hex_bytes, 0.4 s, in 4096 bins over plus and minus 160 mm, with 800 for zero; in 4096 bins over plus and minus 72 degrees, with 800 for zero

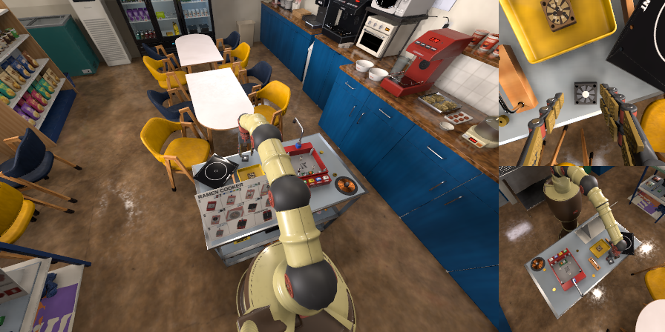R -20 932 807, 1 100 -1, -100 1 -3, 62. Base. Head -19 53. Camera 1014, 0 80 60, 100 0 0

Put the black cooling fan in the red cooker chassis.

74482E8C68017FA835885800800800800800
